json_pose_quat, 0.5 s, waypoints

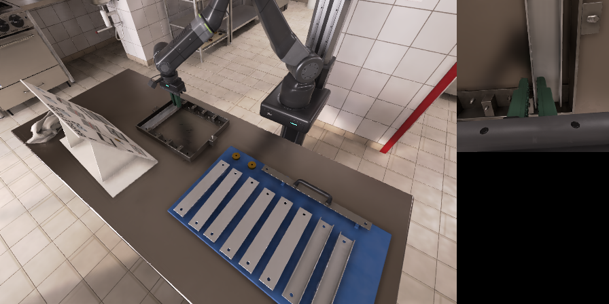R 431 -422 918, 0 1 -100, -1 -100 -1, 10. Base. Camera 923 223 1510, -51 -37 -78, -57 82 -2
{"arm": {"position": [0.431, -0.422, 0.918], "rotation": [0.003, -1.000, 0.004, 0.000], "gripper": 0.010}, "base": [0.000, 0.000, 0.000]}

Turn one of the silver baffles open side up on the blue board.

{"arm": {"position": [0.468, -0.336, 0.968], "rotation": [0.002, -1.000, 0.002, -0.003], "gripper": 0.044}, "base": [0.000, 0.000, -0.001]}
